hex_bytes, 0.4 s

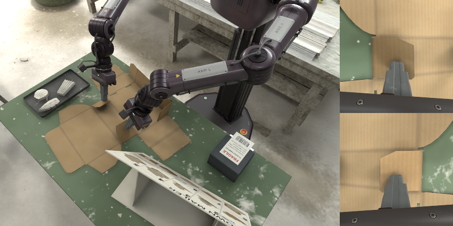R -254 825 683, -7 89 -44, -69 28 67, 0. L -140 826 545, -45 89 2, -52 -28 80, 0. Base. Camera 1690, 2 80 59, 100 -3 0

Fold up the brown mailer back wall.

92D85D5BC5848527FAFFF7CD84A57CAD47B47EBA2E800800800
